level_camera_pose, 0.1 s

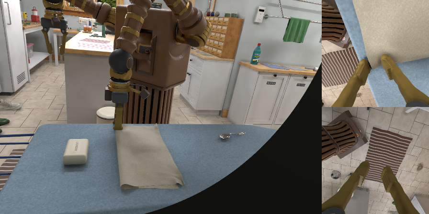R -409 168 908, 0 100 0, -98 0 -21, 25. L -105 340 657, 0 100 -1, 24 -1 -97, 24. Camera 1235, 4 37 93, 99 -12 0
R398542477500600500402500479025 L474585414500600499524499403024

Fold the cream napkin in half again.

L474587414501600500525500403000
